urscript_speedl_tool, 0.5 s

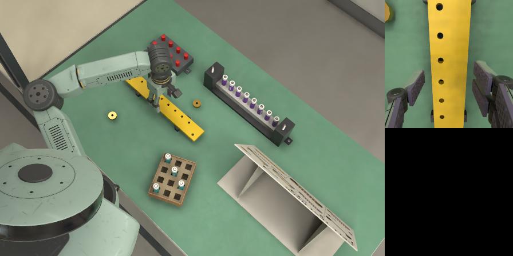R -61 1311 736, 0 100 0, -69 0 -72, 64. Base. Camera 1367, 3 90 43, 100 -3 0

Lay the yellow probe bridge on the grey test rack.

speedl(in_tool([0.001, 0.000, 0.054, 0.00, 0.00, 0.00]), a=5)
rq_move(119)
set_base([0.000, 0.000, 0.000])
